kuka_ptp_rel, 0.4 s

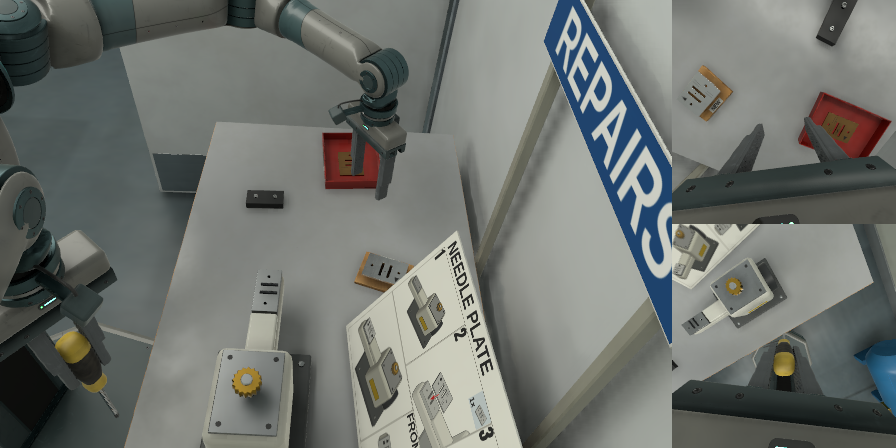R joints 98 36 -74 136 -71 100 -53, 397 -138 292, 0 0 -100, -42 -91 0, 29. L joints 72 62 -77 92 82 -87 -102, 603 471 80, 0 0 -100, -76 65 0, 75. Torso joints 669. Base. Camera 724 -343 870, -15 64 -75, 96 27 4

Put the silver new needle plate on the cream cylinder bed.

R: GRIP(0.0)
L: PTP_REL {A1 0.87, A2 -3.52, A3 -0.24, A4 -0.78, A5 -0.40, A6 -1.23, A7 -11.04}
